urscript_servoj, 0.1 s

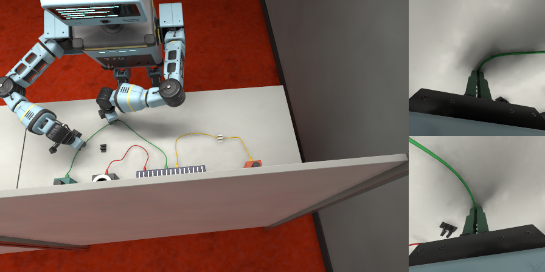R joints 101 49 -84 101 -89 86 -90, 480 -240 19, -14 13 -98, -64 -77 -1, 4. L joints 114 1 -103 104 -101 70 43, 368 -106 21, 8 -16 -98, 89 46 0, 4. Torso joints 420. Base. Camera 1052 272 1341, -39 6 -92, 10 99 3
servoj([1.7564, 0.8632, -1.4608, 1.7561, -1.5596, 1.5089, -1.5656]) # right
rq_move(246) # right
servoj([1.9968, 0.0106, -1.7909, 1.8128, -1.7679, 1.2231, 0.7558]) # left
rq_move(246) # left
set_torso([0.420])
set_base([0.000, 0.000, 0.0000])

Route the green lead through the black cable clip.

servoj([1.7765, 0.8705, -1.4406, 1.7673, -1.5400, 1.5256, -1.4816]) # right
rq_move(241) # right
servoj([2.0191, 0.0348, -1.7662, 1.8158, -1.7379, 1.2351, 0.7164]) # left
rq_move(241) # left
set_base([0.000, 0.000, -0.0003])
